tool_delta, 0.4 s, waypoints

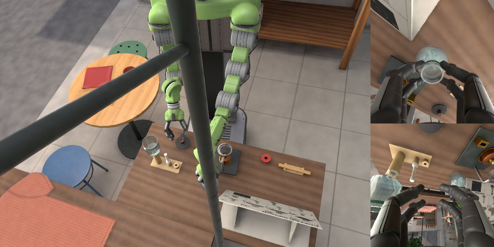R -216 1317 796, -1 80 -60, 100 1 -1, 30, tips 19 -23 147, 18 23 147, -18 22 146, -18 -23 146. L -72 1417 610, -1 100 0, -94 0 -34, 28, tips 19 22 146, 18 -22 146, -18 -21 145, -18 21 146. Base. Camera 2273, -11 83 55, 99 13 0

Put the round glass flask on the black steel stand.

R500500500500500500499t500500500i500500500m500500500r500500500 L499501477500500500485t500491497i500513496m500512495r500487496 B500500500
